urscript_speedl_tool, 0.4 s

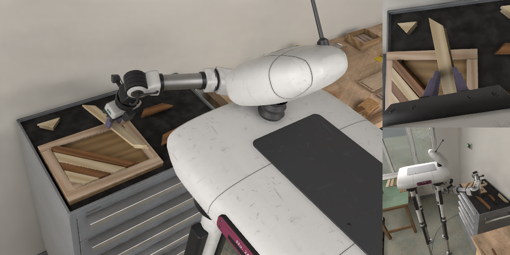R -149 890 985, -33 91 24, 68 5 74, 31. Base. Camera 978, 8 67 74, 99 -12 0

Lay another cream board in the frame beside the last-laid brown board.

speedl(in_tool([-0.080, -0.130, 0.008, 0.49, -0.08, -1.04]), a=5)
rq_move(252)
set_base([0.000, 0.000, 0.000])
